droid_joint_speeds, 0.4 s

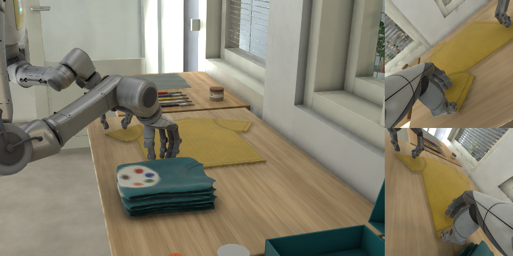R joints -2 26 -29 123 26 -69 -6, 452 -163 36, 0 0 -100, 71 70 0, 40, tips 14 23 134, 25 79 135, 6 79 135, -11 80 131. L joints -7 30 -55 127 -20 -78 60, 373 144 36, 0 0 -100, -100 0 0, 40, tips 14 -23 134, 25 -79 135, 6 -79 135, -11 -80 131. Torso joints 827. Base. Camera 210 -1319 532, 26 91 -33, 96 -27 1

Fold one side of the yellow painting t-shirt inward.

[-0.01, 0.00, 0.01, -0.02, 0.02, 0.04, -0.02, 0.61, 0.000, 0.000, 0.000, 0.000, 0.000, 0.000, 0.000, 0.000, 0.000, 0.000, 0.000, 0.000, -0.01, 0.00, 0.00, -0.03, -0.01, 0.03, 0.01, 0.61, 0.000, 0.000, 0.000, 0.000, 0.000, 0.000, 0.000, 0.000, 0.000, 0.000, 0.000, 0.000, 0.000, 0.000, 0.000, 0.000]
